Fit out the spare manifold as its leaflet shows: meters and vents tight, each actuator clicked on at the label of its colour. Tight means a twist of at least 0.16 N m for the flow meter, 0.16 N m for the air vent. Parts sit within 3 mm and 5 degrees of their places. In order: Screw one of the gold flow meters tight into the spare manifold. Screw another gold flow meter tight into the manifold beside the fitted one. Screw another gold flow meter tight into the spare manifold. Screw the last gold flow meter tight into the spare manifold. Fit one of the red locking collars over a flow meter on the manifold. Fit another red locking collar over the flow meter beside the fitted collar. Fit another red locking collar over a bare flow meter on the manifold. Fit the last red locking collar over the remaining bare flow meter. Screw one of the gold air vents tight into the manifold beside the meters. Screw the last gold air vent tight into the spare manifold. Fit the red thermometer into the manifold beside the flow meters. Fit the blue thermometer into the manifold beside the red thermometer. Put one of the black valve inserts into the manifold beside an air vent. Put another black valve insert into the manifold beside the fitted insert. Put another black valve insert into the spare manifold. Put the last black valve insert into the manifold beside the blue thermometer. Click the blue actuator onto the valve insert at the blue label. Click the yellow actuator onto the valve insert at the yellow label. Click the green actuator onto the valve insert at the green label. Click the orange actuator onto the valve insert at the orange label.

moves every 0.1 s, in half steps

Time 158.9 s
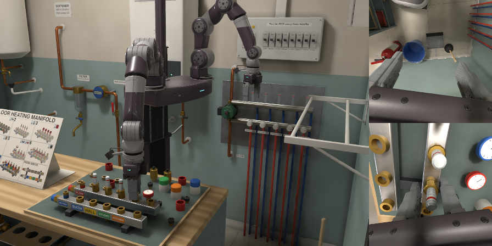C516 R464645513500600500501500600035e466532556 L591594673500600500565500576094e557478690

R499496504500388500500
R500498504500392500500
R501498503500412500500
R499498502500438500465
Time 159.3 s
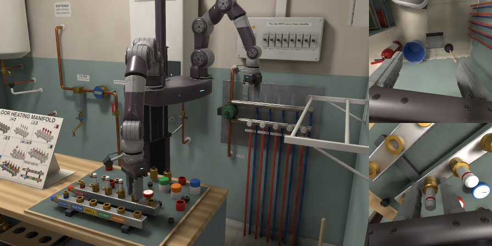C516 R464644513500600500434500575035e466532556 L591594673500600500565500576094e557478690

R499496502500468500500
hold
hold
R499496502498504499500
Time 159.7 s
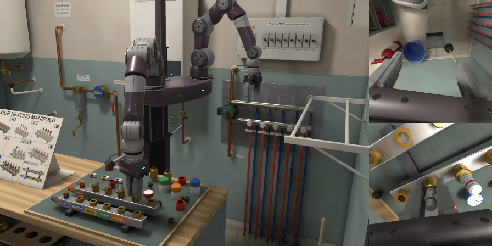C516 R464644513500600501424499564023e466532556 L591594673500600500565500576094e557478690

R499496502498528499500
R499498502500556500500
R499498502500584500500
R499498502498604499500
